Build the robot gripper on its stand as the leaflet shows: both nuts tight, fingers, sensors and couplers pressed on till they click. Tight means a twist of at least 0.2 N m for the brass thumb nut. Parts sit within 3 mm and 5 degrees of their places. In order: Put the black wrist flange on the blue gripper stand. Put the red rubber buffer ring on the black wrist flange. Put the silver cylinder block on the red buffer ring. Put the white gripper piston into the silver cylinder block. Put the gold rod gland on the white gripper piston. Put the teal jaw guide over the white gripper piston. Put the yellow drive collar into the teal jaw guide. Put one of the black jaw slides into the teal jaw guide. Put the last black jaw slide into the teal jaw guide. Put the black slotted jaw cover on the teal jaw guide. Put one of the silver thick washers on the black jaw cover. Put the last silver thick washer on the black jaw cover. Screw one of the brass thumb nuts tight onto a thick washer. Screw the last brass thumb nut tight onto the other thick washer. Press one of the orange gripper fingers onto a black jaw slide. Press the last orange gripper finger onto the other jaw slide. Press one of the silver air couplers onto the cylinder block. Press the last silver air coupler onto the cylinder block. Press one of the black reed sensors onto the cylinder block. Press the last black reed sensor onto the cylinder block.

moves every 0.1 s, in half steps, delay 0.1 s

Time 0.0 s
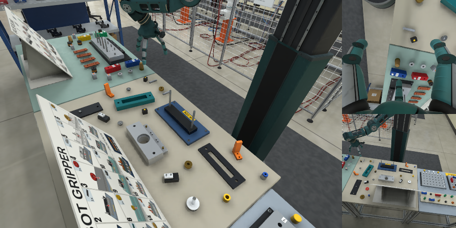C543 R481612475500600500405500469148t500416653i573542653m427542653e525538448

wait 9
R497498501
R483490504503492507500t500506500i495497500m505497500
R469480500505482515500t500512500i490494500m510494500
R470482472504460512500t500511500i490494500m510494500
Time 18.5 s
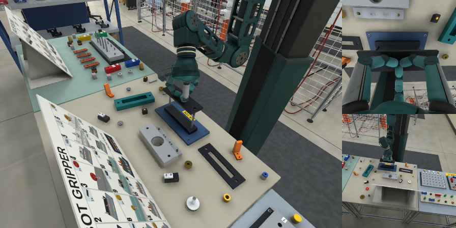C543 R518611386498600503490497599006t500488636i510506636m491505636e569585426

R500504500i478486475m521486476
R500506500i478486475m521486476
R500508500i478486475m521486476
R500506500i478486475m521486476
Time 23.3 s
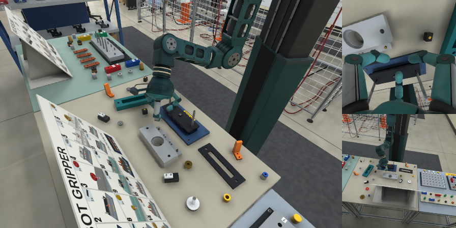C543 R493625381500600502527498596046t500469637i527516636m473516637e557584421

R389490481499540502500
R389490481499540502500
R389490481499538502500
R391490482497536503500
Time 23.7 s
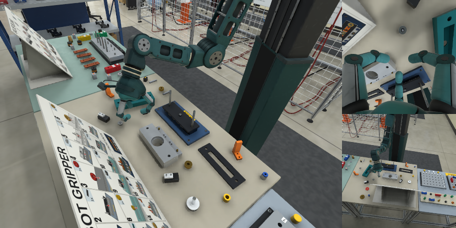C543 R468623377501600502554498584046t500469637i527516636m473516637e538579414

R392490480497536503500
R392490480499534502500
R395490481499532502500
R407490484499530502500
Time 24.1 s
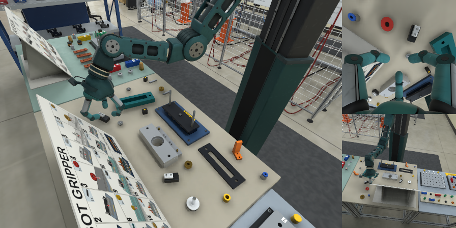C543 R444621373501600501574499567046t500469637i527516636m473516637e519567407

R420492485499526502500
R440494489499518502500
R460496492499512502500
R482500497
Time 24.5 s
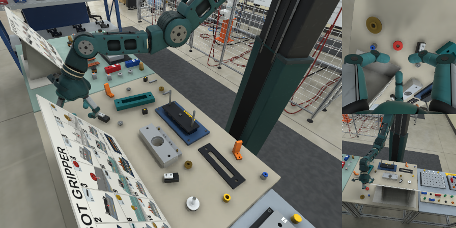C543 R430620370501600500584499555046t500469637i527516636m473516637e506554403

R496500499
hold
hold
R500502500
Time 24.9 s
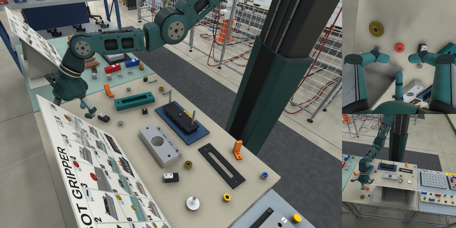C543 R430620370501600500584500554046t500469637i527516636m473516637e506554402

R500510500e501510498
R500526500e501528498
R500542500e501542498
R500548500e501544498
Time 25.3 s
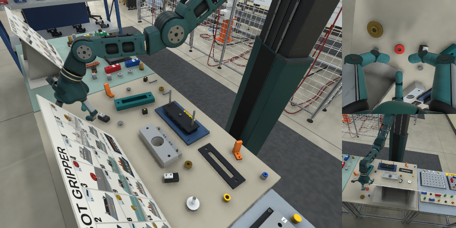C543 R430625370501600500584500555046t500469637i527516636m473516637e506559402

R498550499e501540498
R500548500e501540498
R500536500e503542499
R500520500e504538500
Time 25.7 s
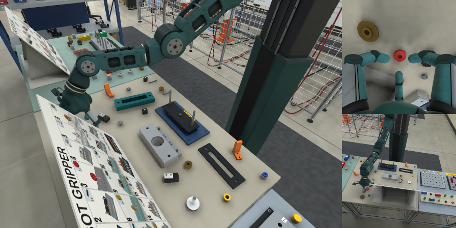C543 R430635370501600500584500555046t500469637i527516636m473516637e506568402

Re503518499
hold
hold
hold
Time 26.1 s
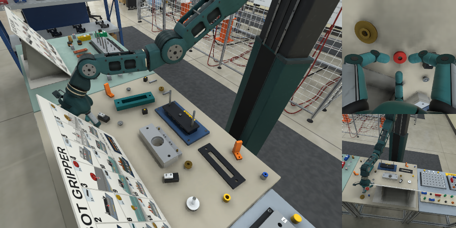C543 R430636370501600500584500555046t500469637i527516636m473516637e506570402

hold
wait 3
R501516503
R503532503501500503500
R501534503
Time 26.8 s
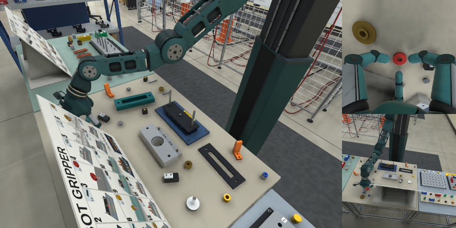C543 R430639371500600500584500554046t500469637i527516636m473516637e506571402

R500528500500500500500
hold
R500504500
hold
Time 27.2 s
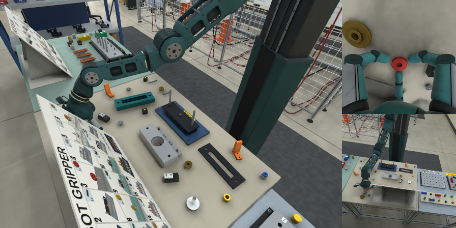C543 R430643370500600500584500554046t500469636i527516636m473516636e505569402

hold
Rt500504500i495497500m505497500
R499502502500498500500t500510500i491495500m509495500
R499502502500500500500t500506500
Rt500503500i496498500m504498500
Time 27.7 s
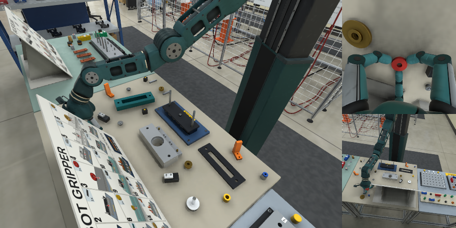C543 R430643371500600500584500555031t500476636i521512636m479512636e505569402

Rt500498499
Rt500501498i496498497m504498497
Rt500504497i493496495m507496495
Rt500505498i492495495m508495495
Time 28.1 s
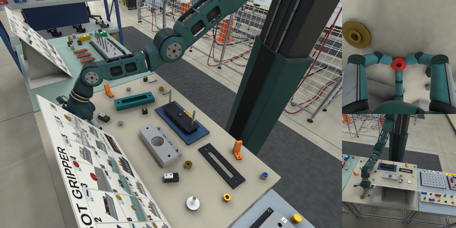C543 R430643371500600500584500555030t500476635i520511635m480511635e505569402

hold
hold
R500492500t500504498
R502482501
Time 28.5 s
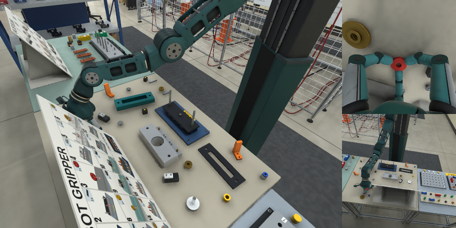C543 R430642371500600500584500555029t500476635i519511635m481511635e505570402

R500470500
R500464500
R500474500
hold
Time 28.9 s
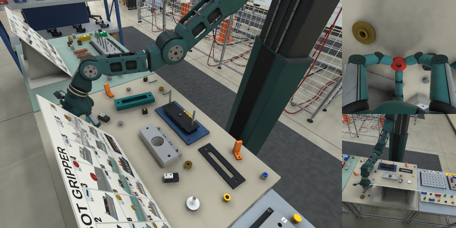C543 R430636371500600500584500555029t500476635i519511635m481511635e507572403

hold
hold
R511498500500496500500
R526494504500492500500
R548492509500486500500
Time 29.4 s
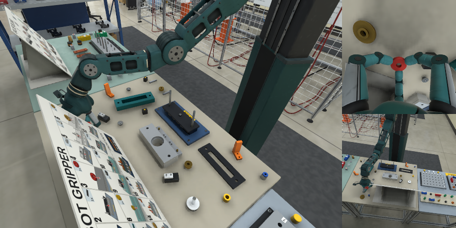C543 R432636371500600500583500556029t500476635i519511635m481511635e509575404

R566488512500480500500
R585486515501476498500
R597486516501472498500
R605484517501468498500
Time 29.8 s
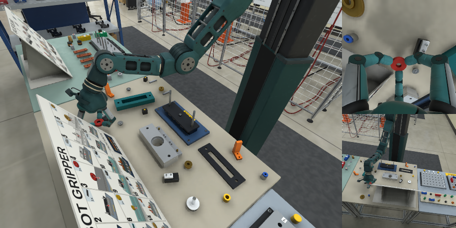C543 R447633374499600500573500568029t500476635i519511635m481511635e524588409

R609484518501466498500
R611484519501464498500
R611482519501464498500
R612482517500462496500
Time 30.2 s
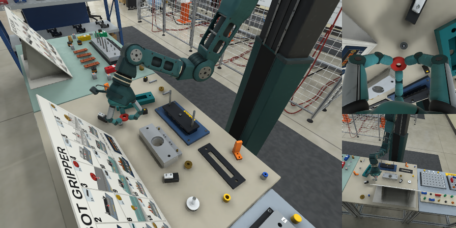C543 R471629378498600500553501585029t500476635i519511635m481511635e541597415

R612484517500460496500
R611484519501460498500
R611482519501460498500
R611484519501458496500
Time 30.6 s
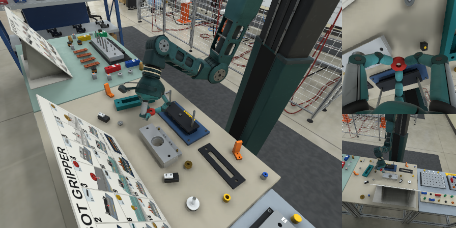C543 R496625382499600500526501597029t500476635i519511635m481511635e556601421

R605490519501456496500
R579506512501466498500
R547522506501478498500
R525522503500488496500
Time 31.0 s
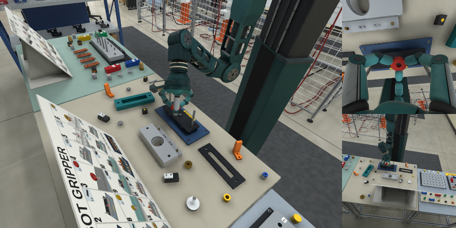C543 R515625385499600500498500600029t500476635i519511635m481511635e568602425

R510514502
hold
hold
hold
